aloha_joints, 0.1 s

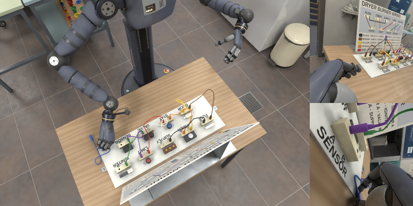R joints 13 65 -44 99 -9 -64 55, 493 -531 16, 6 -67 -74, 98 -11 18, 4, tips 14 33 125, 15 62 126, 7 44 71, -10 41 63, -21 39 57. L joints -12 33 18 114 93 -73 2, 399 237 140, -16 -79 -59, -96 25 -9, 96, tips 15 12 123, 21 -106 124, 4 -106 125, -13 -107 122, -28 -104 102. Torso joints 764. Camera 941 -442 1131, -42 20 -89, 51 86 -4
[-0.208, 0.579, 0.312, 1.996, 1.620, -1.269, 0.039, 1.00, 0.015, 0.012, 0.123, 0.021, -0.106, 0.124, 0.004, -0.106, 0.125, -0.013, -0.107, 0.122, -0.028, -0.104, 0.102, 0.225, 1.129, -0.768, 1.728, -0.161, -1.114, 0.953, 0.05, 0.014, 0.033, 0.125, 0.015, 0.062, 0.126, 0.007, 0.044, 0.071, -0.010, 0.041, 0.063, -0.021, 0.039, 0.057, 0.764]

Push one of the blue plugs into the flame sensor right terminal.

[-0.207, 0.579, 0.312, 1.996, 1.620, -1.269, 0.040, 1.00, 0.015, 0.012, 0.123, 0.021, -0.106, 0.124, 0.004, -0.106, 0.125, -0.013, -0.107, 0.122, -0.028, -0.104, 0.102, 0.241, 1.088, -0.768, 1.708, -0.178, -1.179, 0.947, 0.05, 0.016, 0.033, 0.124, 0.015, 0.062, 0.126, 0.007, 0.044, 0.072, -0.010, 0.041, 0.063, -0.021, 0.039, 0.058, 0.764]
